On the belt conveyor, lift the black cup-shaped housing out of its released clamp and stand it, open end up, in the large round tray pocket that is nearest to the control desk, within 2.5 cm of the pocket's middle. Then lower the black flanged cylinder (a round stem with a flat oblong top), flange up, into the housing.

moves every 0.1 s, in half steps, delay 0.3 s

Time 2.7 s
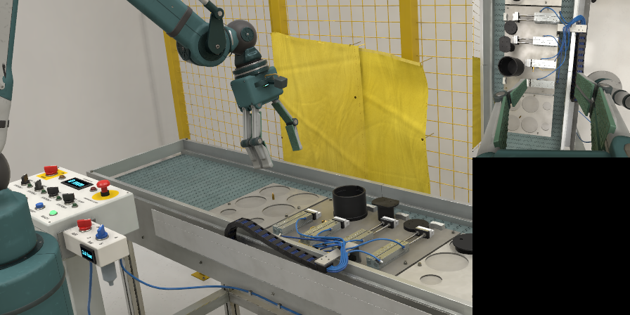C518 R514632659524596487434506425116e393460608

R567540556493466491500
R567542556493466491500
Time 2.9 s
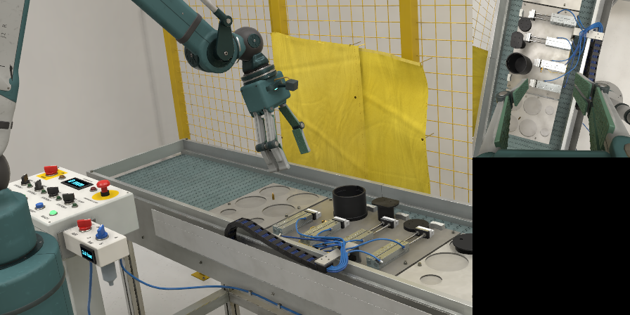C518 R521637665529595487445505416110e400464613

R569548552495466492500
R569554548495468492500
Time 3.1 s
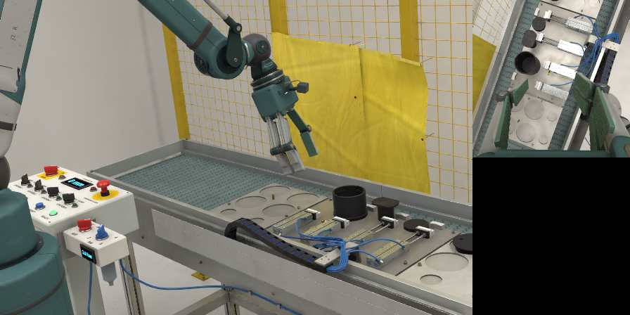C518 R528641671533594488457503410110e407468618

R563558535495474492500
R548556521499484495500
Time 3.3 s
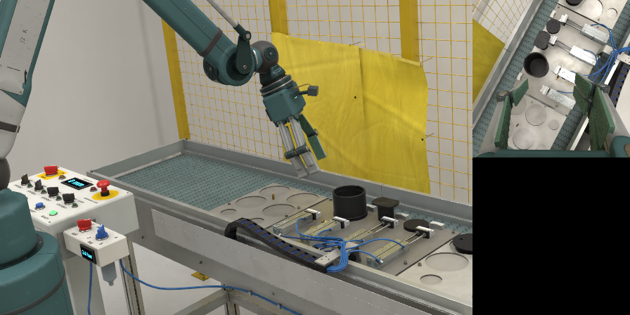C518 R536647677536593490469501405110e414472623

R530540508502492497500
R515522502
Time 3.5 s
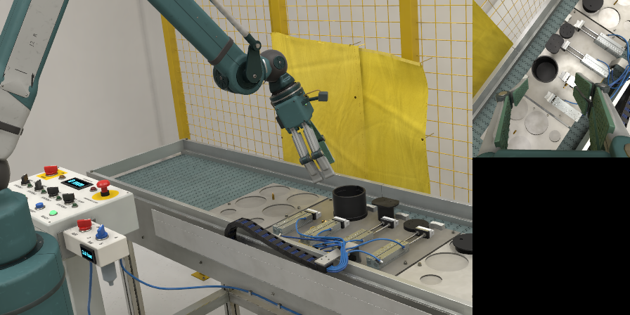C518 R542652681539592491477500403110e417475626

R505510499
hold
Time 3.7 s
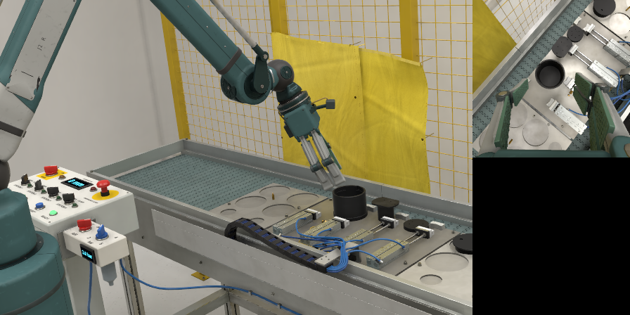C518 R546658683540591492482499402110e424480629

R501500498500500500500
hold
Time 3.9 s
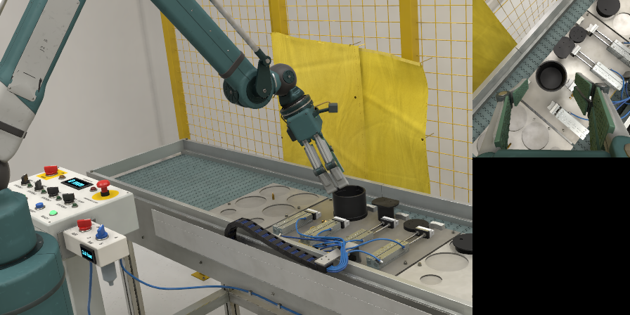C518 R548660683541591493483500401110e426482630

R500500500
hold
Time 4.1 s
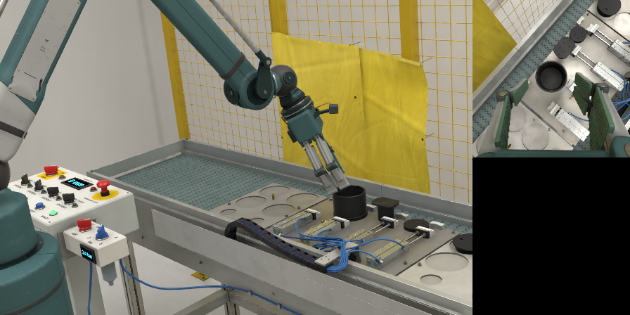C518 R548660683541591493483500401110e426482630

hold
R504508500
R510522499
R517536498
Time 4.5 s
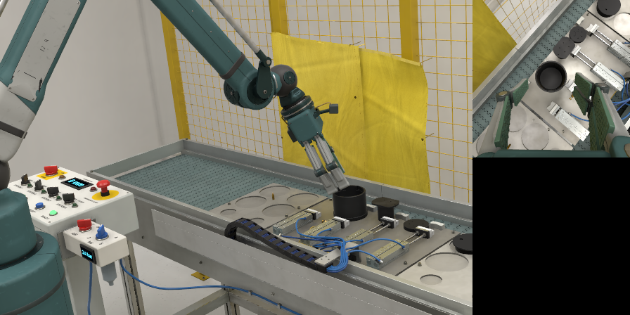C518 R548660683541591493483500401110e426482630

R523546497
R523548497
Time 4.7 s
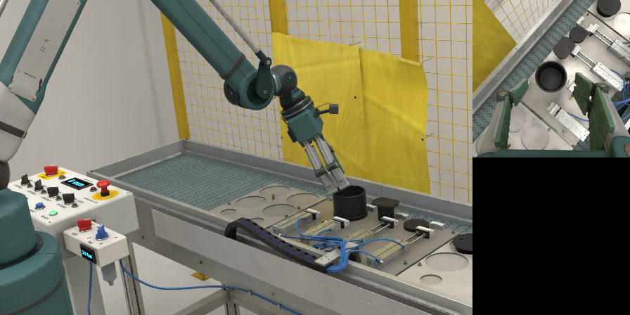C518 R548661683541591493483500401110e427482631

R517540498500500500460
R510524499500500500460
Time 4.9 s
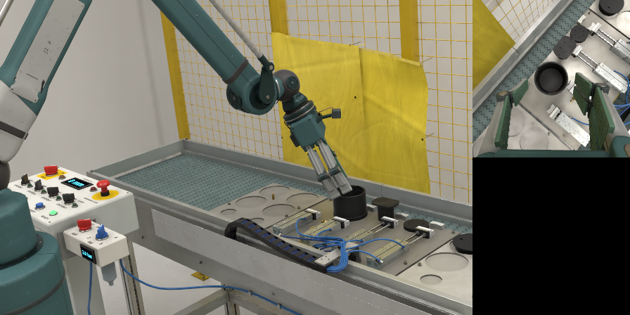C518 R551666683541591493483500401110e432487633

R505512499500500500460
R503504499
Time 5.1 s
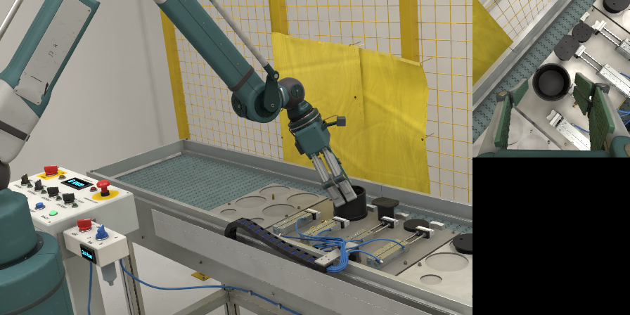C518 R553670682541591493483500401110e434489634

hold
R500500500500500500460
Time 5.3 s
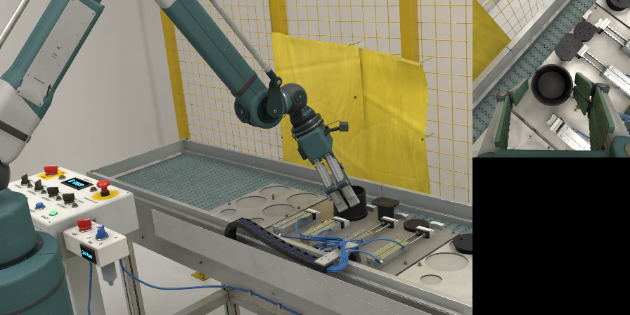C518 R554673682541591493483500401110e436491635

R500500500500500500460
R501500498500500500490
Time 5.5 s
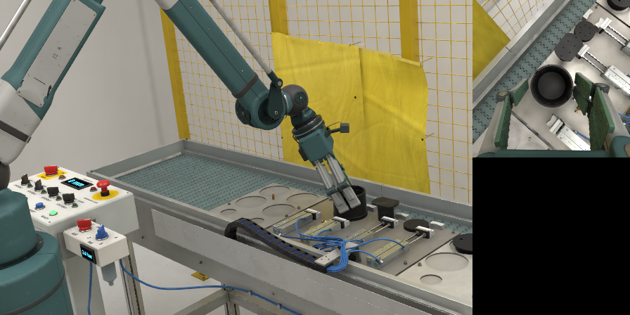C518 R554674682541591493483500401105e437491635

R500500500500500500490
R500500500500500500490
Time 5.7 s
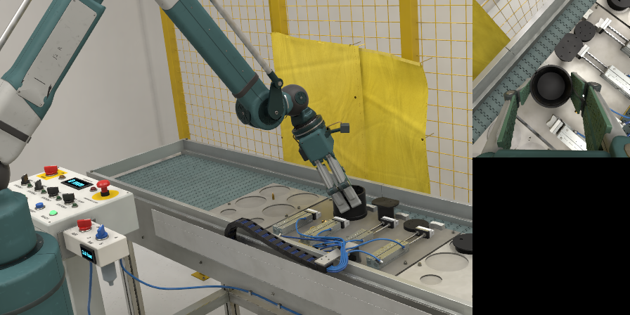C518 R554674682541591493483500401090e437491635

hold
hold
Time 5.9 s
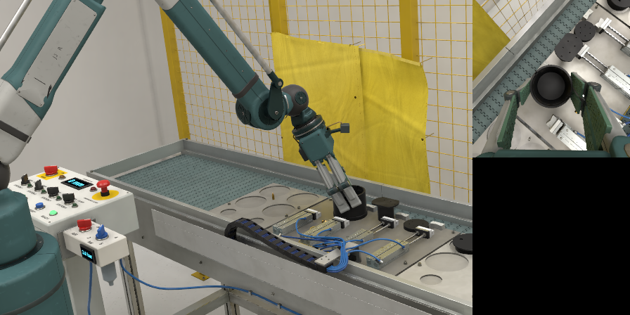C518 R554674682541591493483500401090e437491635

hold
hold
hold
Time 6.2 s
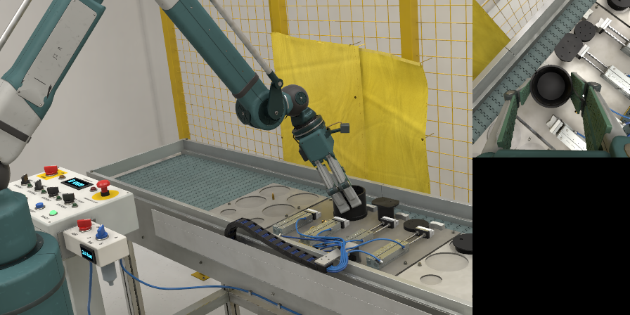C518 R554674682541591493483500401090e437491635

R500476500
R496450502
R477432515498494499500
R455432529498486499500
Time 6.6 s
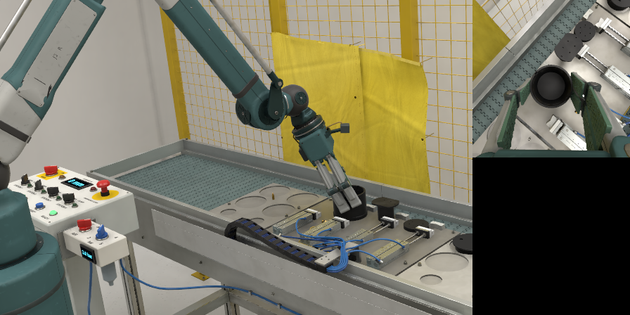C518 R554673682541591493483500401090e437491635

R431454543497480498500
R415484554497474498500
